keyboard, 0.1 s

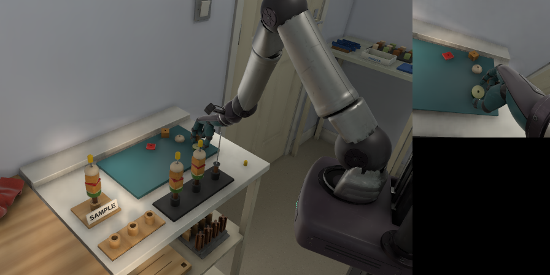R 33 676 987, -26 95 -17, -54 0 84, 26, tips 15 19 124, 15 75 125, 6 44 74, -10 40 66, -21 39 60. Camera 710, 5 55 83, 100 -9 0

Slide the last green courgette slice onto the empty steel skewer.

> f1 x6 thumb 0 2 0 index 0 -2 0
